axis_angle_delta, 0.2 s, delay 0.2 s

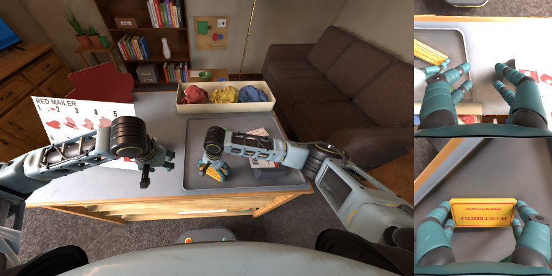R 388 -43 841, 0 0 -100, 58 81 0, 105, tips 19 -60 131, 19 61 131, -19 61 131, -19 -61 131. L 357 149 974, 21 0 -98, 0 100 0, 40, tips 18 28 131, 19 -28 131, -19 -28 131, -19 28 131. Base. Head -3 53. Camera 128 -3 1418, 60 -3 -80, -5 -100 0

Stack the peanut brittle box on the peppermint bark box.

right position: 1.2 0.0 3.4; rotation: -0.01 0.01 1.00 4.1; gripper: 9.0; thumb: 0.0 1.3 0.2; index: 0.0 -2.0 0.3; middle: 0.0 -1.9 0.4; ring: 0.0 1.9 0.4
left position: 3.2 -0.9 -1.2; rotation: -0.08 0.62 0.78 2.6; gripper: 11.2; thumb: 0.0 4.1 -0.3; index: 0.0 -4.0 -0.3; middle: 0.0 -4.0 -0.3; ring: 0.0 4.1 -0.3
base: 0.0 0.0 0.0
